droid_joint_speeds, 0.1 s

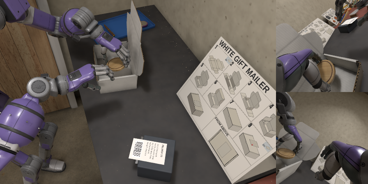R joints 71 41 -64 133 -5 -50 60, 490 29 991, 57 41 -71, 58 41 70, 52, tips 15 13 124, 21 81 125, 4 80 126, -13 81 121. L joints 44 42 -12 131 34 -85 23, 487 216 919, 15 1 -99, -97 21 -14, 81, tips 15 -2 125, 21 -98 125, 4 -98 126, -13 -92 122. Torso joints 404. Base. Camera 719 -569 1615, -11 67 -74, 99 16 0

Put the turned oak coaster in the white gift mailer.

[0.00, 0.00, 0.00, 0.00, 0.00, 0.00, 0.00, 0.45, 0.000, 0.000, 0.000, 0.000, 0.000, 0.000, 0.000, 0.000, 0.000, 0.000, 0.000, 0.000, -0.02, -0.08, -0.17, -0.37, 0.04, 0.05, -0.10, 0.31, 0.000, 0.000, 0.000, 0.000, 0.000, 0.000, 0.000, 0.000, 0.000, 0.000, 0.000, 0.000, 0.000, 0.000, 0.000, 0.00]
